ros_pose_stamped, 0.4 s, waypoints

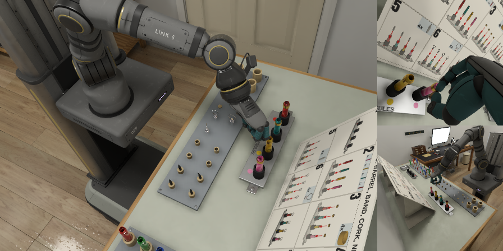R 560 -3 976, -1 0 -100, 90 -43 -1, 0, tips 15 30 91, 16 46 92, 5 37 55. Base. Camera 731 -416 1636, -39 45 -80, 84 53 -12
pose: {position: {x: 0.5595, y: -0.0027, z: 0.9757}, orientation: {x: -0.845, y: -0.534, z: 0.003, w: 0.002}}
gripper: {position: 0.0000}
thumb: {thumb_x: 0.0147, thumb_y: 0.0296, thumb_z: 0.0907}
index: {index_x: 0.0161, index_y: 0.0459, index_z: 0.0917}
middle: {middle_x: 0.0052, middle_y: 0.0374, middle_z: 0.0545}
base: {forward: 0.0000, left: 0.0000, turn_left: 0.000}

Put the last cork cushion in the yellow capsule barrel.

pose: {position: {x: 0.5926, y: 0.0246, z: 0.9613}, orientation: {x: -0.802, y: -0.598, z: 0.000, w: -0.002}}
gripper: {position: 0.0005}
thumb: {thumb_x: 0.0154, thumb_y: 0.0338, thumb_z: 0.0887}
index: {index_x: 0.0167, index_y: 0.0420, index_z: 0.0895}
middle: {middle_x: 0.0052, middle_y: 0.0370, middle_z: 0.0548}
base: {forward: 0.0001, left: 0.0000, turn_left: 0.000}
